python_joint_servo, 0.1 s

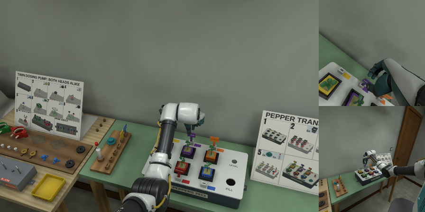R joints 50 22 59 13 -71 3, 654 -453 174, 5 -1 -100, 97 -25 5, 17, tips 15 31 124, 24 62 125, 6 62 126, -10 41 65, -21 38 59. Torso joints 424. Base. Camera -202 -389 997, 78 6 -63, 3 -100 -6
arm.servo_j([0.880, 0.387, 1.037, 0.228, -1.243, 0.050])
arm.gripper.move(0.017)
arm.move_thumb(0.015, 0.031, 0.124)
arm.move_index(0.024, 0.062, 0.125)
arm.move_middle(0.006, 0.062, 0.126)
arm.move_ring(-0.010, 0.041, 0.065)
arm.move_little(-0.021, 0.038, 0.059)
torso.move(0.424)
base.move(0.000, 0.000, 0.000)

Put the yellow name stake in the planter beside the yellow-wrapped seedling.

arm.servo_j([0.834, 0.360, 1.178, 0.294, -1.332, -0.036])
arm.move_thumb(0.015, 0.030, 0.124)
arm.move_index(0.023, 0.063, 0.125)
arm.move_ring(-0.010, 0.040, 0.066)
arm.move_little(-0.021, 0.039, 0.059)
